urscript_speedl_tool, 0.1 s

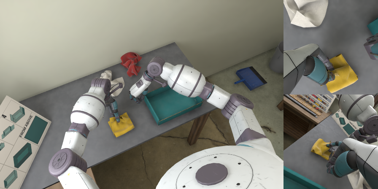R -54 1153 663, 0 100 0, -91 0 -42, 0, tips 21 51 153, 30 66 155, 6 63 154. L -186 1226 580, 33 62 -71, 27 -79 -56, 0, tips 21 -48 153, 30 -67 155, 6 -65 154. Base. Camera 2007, -3 85 52, 100 4 0

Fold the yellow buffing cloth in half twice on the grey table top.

speedl(in_tool([0.000, 0.000, 0.000, 0.00, 0.00, 0.00]), a=5) # right
rq_move(255) # right
set_thumb([0.000, 0.000, 0.000]) # right
set_index([0.000, 0.000, 0.000]) # right
set_middle([0.000, 0.000, 0.000]) # right
speedl(in_tool([0.001, 0.022, -0.002, 0.00, 0.00, 0.00]), a=5) # left
rq_move(248) # left
set_thumb([-0.001, 0.034, -0.002]) # left
set_index([-0.001, -0.045, -0.002]) # left
set_middle([0.000, -0.034, 0.002]) # left
set_base([0.000, 0.000, 0.00])
